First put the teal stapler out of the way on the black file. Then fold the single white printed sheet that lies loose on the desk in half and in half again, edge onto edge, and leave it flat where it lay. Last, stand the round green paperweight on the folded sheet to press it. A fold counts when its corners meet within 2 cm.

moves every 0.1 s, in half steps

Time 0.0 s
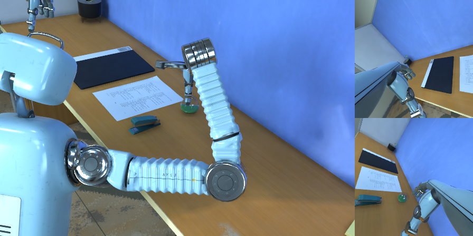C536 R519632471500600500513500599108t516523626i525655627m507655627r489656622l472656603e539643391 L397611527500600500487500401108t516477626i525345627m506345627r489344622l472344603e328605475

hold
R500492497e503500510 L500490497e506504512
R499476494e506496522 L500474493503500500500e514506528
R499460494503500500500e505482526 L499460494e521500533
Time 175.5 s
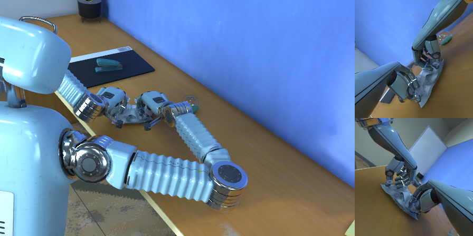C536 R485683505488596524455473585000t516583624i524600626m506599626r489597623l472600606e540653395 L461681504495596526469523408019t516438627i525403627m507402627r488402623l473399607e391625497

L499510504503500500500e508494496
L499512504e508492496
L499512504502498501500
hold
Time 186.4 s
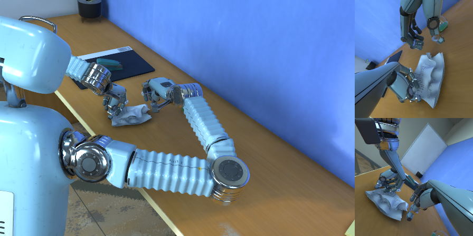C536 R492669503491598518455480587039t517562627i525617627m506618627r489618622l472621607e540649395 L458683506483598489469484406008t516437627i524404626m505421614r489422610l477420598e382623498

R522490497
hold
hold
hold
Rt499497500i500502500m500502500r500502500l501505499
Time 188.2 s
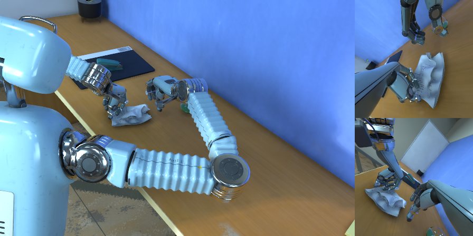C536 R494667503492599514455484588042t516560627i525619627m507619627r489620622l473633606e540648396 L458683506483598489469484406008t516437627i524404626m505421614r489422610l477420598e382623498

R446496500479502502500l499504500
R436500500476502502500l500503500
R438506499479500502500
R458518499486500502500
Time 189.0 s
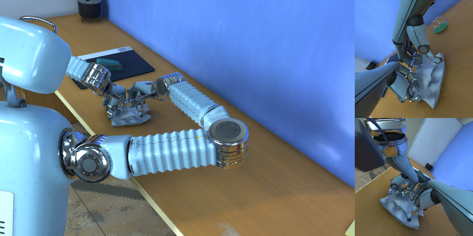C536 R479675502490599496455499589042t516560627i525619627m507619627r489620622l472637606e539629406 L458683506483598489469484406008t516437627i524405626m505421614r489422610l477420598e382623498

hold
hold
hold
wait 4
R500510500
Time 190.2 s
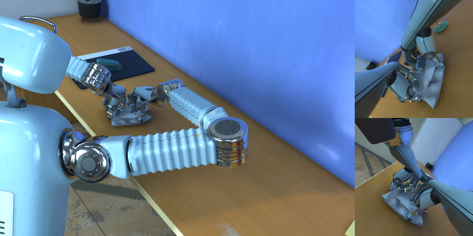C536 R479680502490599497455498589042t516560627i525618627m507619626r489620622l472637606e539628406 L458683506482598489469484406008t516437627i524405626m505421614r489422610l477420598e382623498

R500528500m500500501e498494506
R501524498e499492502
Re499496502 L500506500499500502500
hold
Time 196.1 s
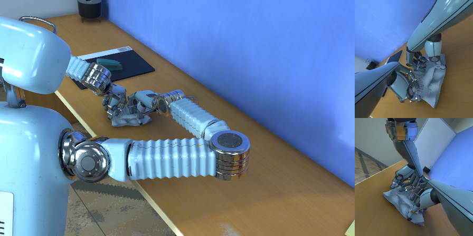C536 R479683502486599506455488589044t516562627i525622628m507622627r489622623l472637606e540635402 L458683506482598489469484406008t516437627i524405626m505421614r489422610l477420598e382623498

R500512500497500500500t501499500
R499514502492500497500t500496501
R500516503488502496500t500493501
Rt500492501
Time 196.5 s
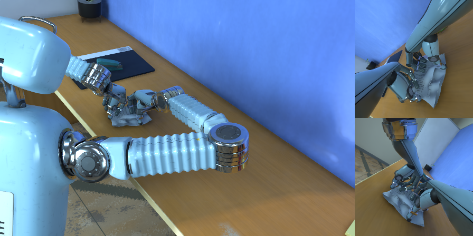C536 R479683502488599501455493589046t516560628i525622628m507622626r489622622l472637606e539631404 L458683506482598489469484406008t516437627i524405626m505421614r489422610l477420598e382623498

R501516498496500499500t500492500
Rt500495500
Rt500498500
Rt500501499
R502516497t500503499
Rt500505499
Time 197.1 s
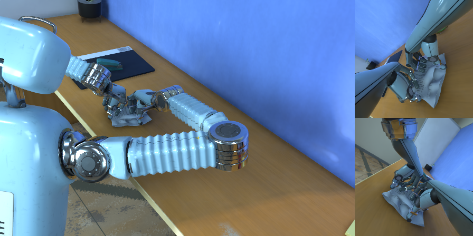C536 R479683502488599501455494589045t516560627i525622628m507621626r489621622l472637606e539630405 L458683506482598489469484406008t516437627i524405626m505421614r489422610l477420598e382623498

hold
Rt500502500
R501514498t500498500i500490500m500490501r500491500
Rt500496500i500487499r500488500
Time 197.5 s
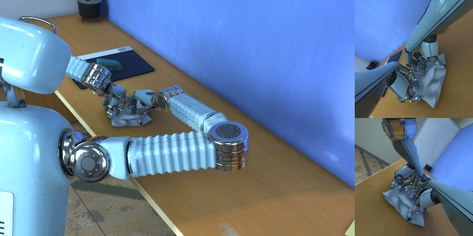C536 R479683502488599501455493589041t516561627i526619628m507618627r489617622l472637606e539630405 L458683506482598489469484406008t516437627i524405626m505421614r489422610l477420598e382623498

Rt499493501i500487500m500490501r500489500
Rt499492501i499489500m500490501r500492500
Rt499493500
Rt499496500 L497506500
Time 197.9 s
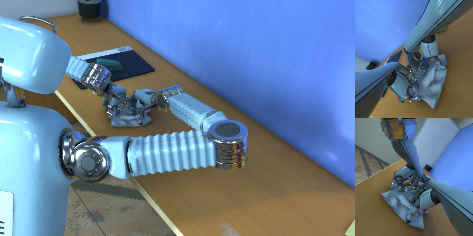C536 R479683503488599501455493589036t516557628i525610628m507608627r489609622l472637606e539630405 L458683506482598489469484406008t516437627i524405626m505421614r489422610l477420598e382623498

R504516495t498501499
Rt498505499
R505516494t498508499 L500508500
R504516495t498509499 L497508500
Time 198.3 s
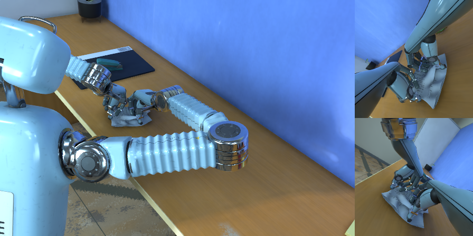C536 R479683502488599501455493589032t515561627i525610628m507608627r489608622l472637606e539630405 L458683506482598489469484406008t516437627i524405626m505421614r489422610l477420598e382623498

Rt500503500
Rt501499500
L499508502
Rt501498501
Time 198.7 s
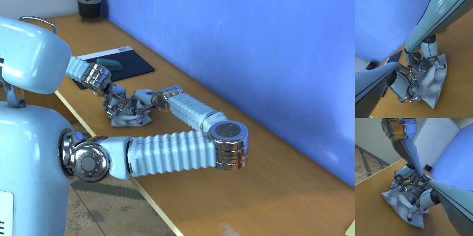C536 R479683502488599501455493589031t515561627i525610628m507607627r489608622l472637606e539630405 L458683506482598489469484406008t516437627i524405626m505421614r489422610l477420598e382623498

R504510495t501498500
R505494494
R505476494
R502460494
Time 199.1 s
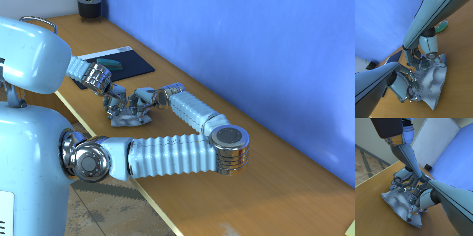C536 R480679501488599500455495589030t516560627i525607627m507606628r489607622l472637606e540632404 L458683506482598489469484406007t516437627i524406626m505421614r489422610l477420598e382623498

R501454496
R507454490506500502500 L498506499
R515458484509500504500
R512478487
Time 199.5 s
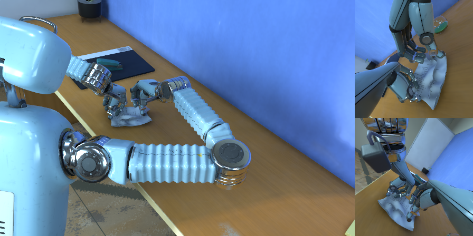C536 R481671499487599504456490589030t516560627i525606627m507606628r489607622l472637606e540639399 L458683506482598489469484406007t516437627i524406626m505421614r489422610l477420598e382623498

R502496497502500501500
hold
hold
R500500500 L500500500500500500500
hold
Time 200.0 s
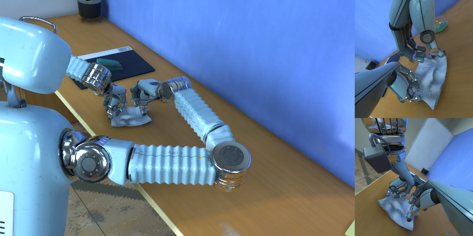C536 R482670499486599505456489589030t516560627i525606627m507606628r489607622l472637606e540641399 L458683506482598489469484406008t516437627i524405626m505421614r489422610l477420598e382623498

hold
hold
hold
R508488489508500503500
R517478478512500507500
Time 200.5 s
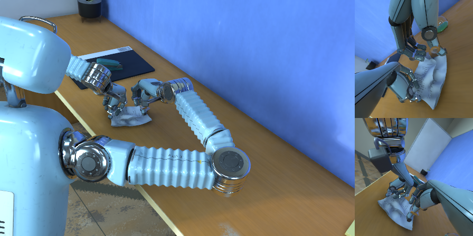C536 R483668498484598509456485589030t516560627i525606627m507606628r489607622l472637606e540644397 L458683506482598489469484406008t516437627i524405627m505421614r489422610l477420598e382623498

R513484482509500504500
R504496495
L497502500
hold
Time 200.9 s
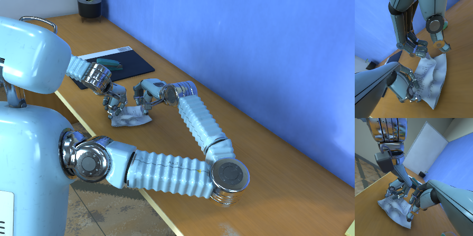C536 R484667496483598511456482588030t516560627i525606627m507606628r489607622l472637606e540649394 L458683506482598489469484406008t516437627i524404627m505421614r489422610l477420598e382623498

Rt500505500i500510500m500510500r500510500l502499503
Rt499514499i499514501m499514502r500514502l503496504
Rt499516499i498514501m499514502r500514501l503496504
Rt500514499i499514500m499514502r500514500l502496504
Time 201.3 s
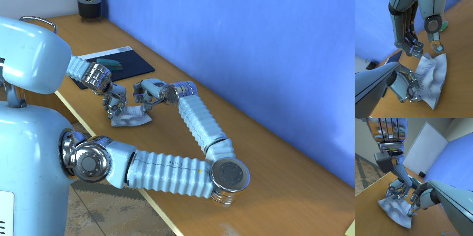C536 R484667496483598511456483588031t515574627i523621628m506621630r489621624l475634610e540649394 L458683506482598489469484406008t516437627i524404627m505421614r489422610l477420598e382623498

Rt501511498i500515499m500515500r500514499l502496504
Rt502511497i501515499m500515500r500514499l502496504
Rt502510497i501513499m500515499r500514498l501499502
Ri501510499m500515498r500512498l500502500
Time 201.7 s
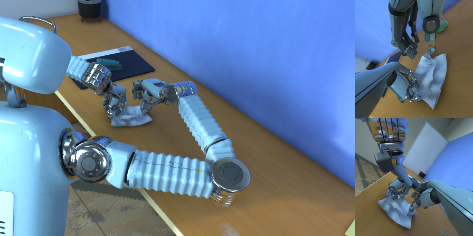C536 R484667496483598511456483588036t518587624i524640627m506641630r489640622l477631615e540649394 L458683506482598489469484406008t516437627i524404627m505421614r489422610l477420598e382623498

Rt501504498i500508499m500514497r500509499l499504499
Rt501503498i500506500r500506500l499504499
Ri500505501r500505501l500503500
Rt500500501i500504500r500505501l500503500
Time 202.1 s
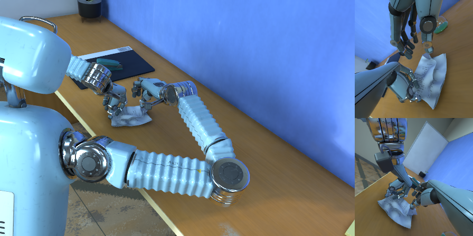C536 R484667496483598511456483588043t518591622i524648627m506652627r489649622l476636614e540649394 L458683506482598489469484406008t516437627i524404627m505421614r489422610l477420598e382623498

Rt499498501i500505500r500505500l500504499
Rr500503500l499505498
Rl499505498 L500506500
Rl499504498 L500508500
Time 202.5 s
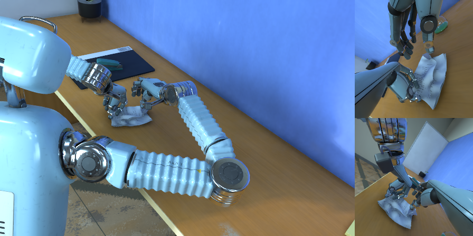C536 R484667496483598511456482588047t518589623i525652627m506652627r489653622l475642612e540649394 L458683506482598489469484406008t516437627i524405626m505421614r489422610l477420598e382623498

Rl500504499 L498508499
Rl500503499
Rl499504498
Rl499506496
Rt500496502i500497500m500498500r499507499l499505497
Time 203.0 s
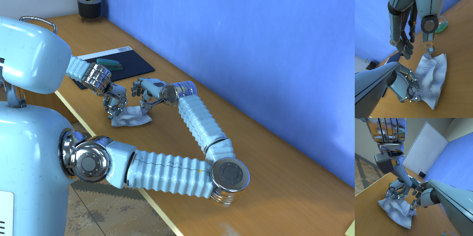C536 R484667496483598511456483588047t518589623i525652627m506652627r489653622l474648609e540649394 L458683506483598489469484406008t516437627i524405626m505421614r489422610l477420598e382623498

Rt501505498r497514494l495511491
Rt503513494r497514493l494506495
Rt503514493r498512494l495505496
Rr499508497l496507493
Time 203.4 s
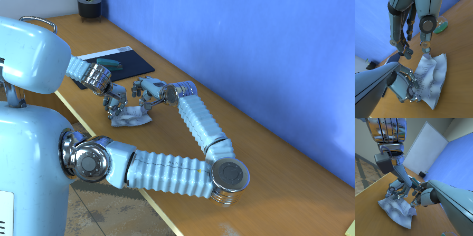C536 R484667496483598511456483588035t520598618i524649627m506650627r486669616l468657602e540649394 L458683506483598489469484406008t516437627i524405626m505421614r489422610l477420598e382623498

Rr500506498l497507493
Rr500505498l498506494
Rr500505498l498506493
Rt500499500r499505498
Rr499504498l499503495
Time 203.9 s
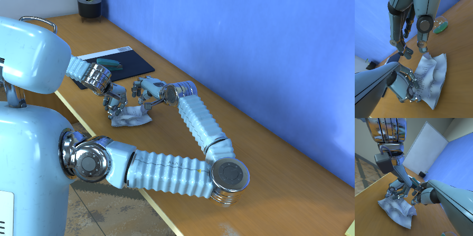C536 R484667496483598511456483588032t521602616i524649627m506650627r485677613l464666593e540649394 L458683506483598489469484406008t516437627i524405626m505421614r489422610l477420598e382623498

Rt500499501r499504498l499503495
Rt499498502r500504498
Rr500504499
Rt500502499i500506499m500508500r500504498
Rt501504497i501514494m500515495r500504498
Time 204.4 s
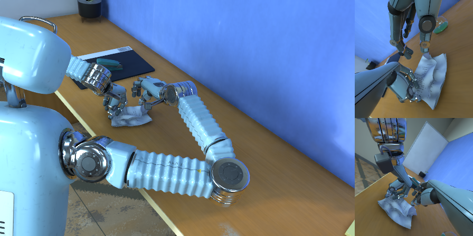C536 R484667496483598511456482588035t520600618i524651627m506652627r484685610l464667592e540649394 L458683506483598489469484406008t516437627i524405626m505421614r489422610l477420598e382623498

Ri501514494m499515495r500504497
Rt500501499i501514493m499513495r500503498
Rt500497502i501514492m500508498
Rt500498502i501512493m500506499l498503495
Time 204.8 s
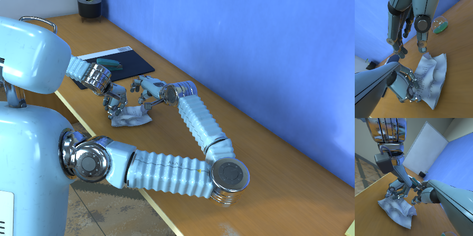C536 R484667496483598511456483588051t520602616i526670618m505670622r484689607l464667591e540649394 L458683506483598489469484406008t516437627i524405626m505421614r489422610l477420598e382623498

Rt500497501i501509494m500505499l498504495
Rt500499500i501506496m500505499
Rt501505496i500505497m500505499l499504495
Rt502508493i500504498m500505500l499503496
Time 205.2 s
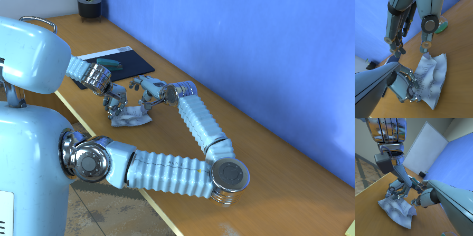C536 R484667496483598511456482588060t521602616i527680612m506676621r484689607l463670587e540649394 L458683506483598489469484406008t516437627i524405626m505421614r489422610l477420598e382623498

Ri500504498m500505499
Rt501504496i500504498m500505499l499500500
Ri500504498m500505499l500500499
R499502502502502501500i500503498m500505499
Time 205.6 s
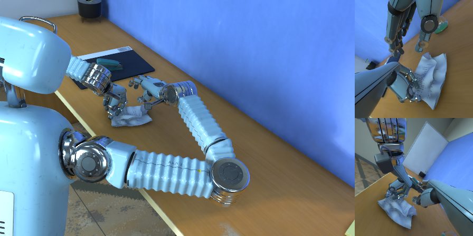C536 R484667496483598511456483588059t522609610i527686609m506683619r484689607l462671585e540649394 L458683506483598489469484406008t516437627i524405626m505421614r489422610l477420598e382623498

R491512508507512500500m500505498
R482522517513524500500m500505498l499503496
R479526519516528499500m500505498
R477528518517526500500m500505498
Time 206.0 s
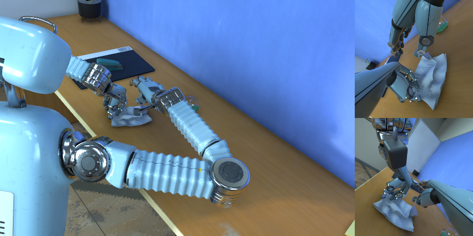C536 R482670499485597519467477592063t523609610i527688608m506689617r484689607l462671586e540648393 L458683506483598489469484406008t516437627i524405626m505421614r489422610l477420598e382623498

R480530513514516501500m500505498l500501499
R487534508509508502500m500505498
R492542504l500500501
R498544503m500501499l500499502
